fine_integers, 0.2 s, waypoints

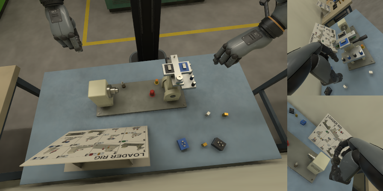R 475 -304 351, 0 0 -100, 100 9 0, 10, tips 17 28 108, 25 62 109, 6 45 64, -14 43 56. L 590 229 314, 0 0 -100, -26 97 0, 21, tips 17 -20 123, 26 -73 125, 6 -43 75, -13 -40 66. Base. Camera 881 -75 752, -40 -1 -92, 10 99 -5
47538,-30415,35126,21159,23213,88,955,1711,2772,10769,2537,6248,10866,560,4506,6386,-1360,4323,5597,58951,22898,31428,-4069,31117,16,2146,1684,-2002,12305,2584,-7254,12535,560,-4341,7513,-1312,-4031,6618,0,0,0

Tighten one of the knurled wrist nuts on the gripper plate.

47958,-31069,34885,21202,23152,2,0,1819,3247,10593,2542,5720,10629,560,4514,6387,-1344,4279,5635,58965,22861,31390,-4066,31122,25,2099,1600,-1979,12308,2577,-7249,12537,560,-4344,7437,-1323,-4070,6577,2,0,0
